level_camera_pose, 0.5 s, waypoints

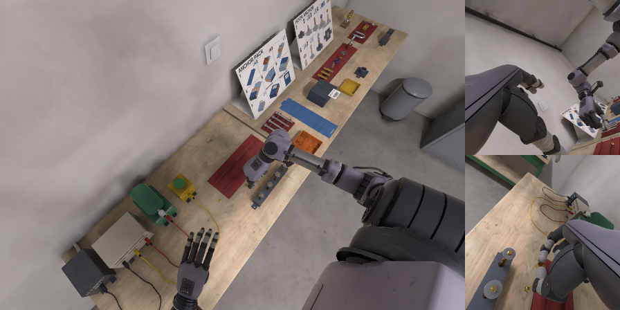R 94 823 295, 1 100 -3, -76 -1 -65, 2, tips 16 32 109, 22 55 110, 5 45 65, -12 42 58, -28 39 52. L -64 675 41, 28 43 86, -13 91 -40, 96, tips 15 12 123, 26 -105 124, 5 -106 125, -16 -106 122, -40 -102 103. Base. Head -52 63. Camera 1754, 0 89 45, 100 0 0
R523706324501600497424499435002t500500500i500500500m500500500r500500500l500500500 L484669260528543586487591460096t500500500i500500500m500500500r500500500l500500500 B500500500 E500500

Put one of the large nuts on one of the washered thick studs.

R528706317502600498451499413000t500504499i500496498r500499501l500499501
